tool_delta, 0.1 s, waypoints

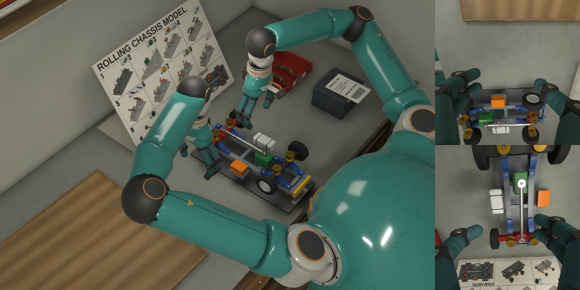R 89 1127 1130, -1 100 0, -64 0 -77, 70, tips 0 -43 141, 12 44 144, -12 44 144. L -63 1136 973, 0 100 0, -71 0 70, 75, tips 0 47 146, 12 -46 147, -12 -45 148. Base. Camera 1315, -1 74 67, 100 1 0

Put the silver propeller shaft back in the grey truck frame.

R527416483500501507536t500481504i500517503m500516503 L584473480500500527531t500515500i500484500m500485499 B500500500
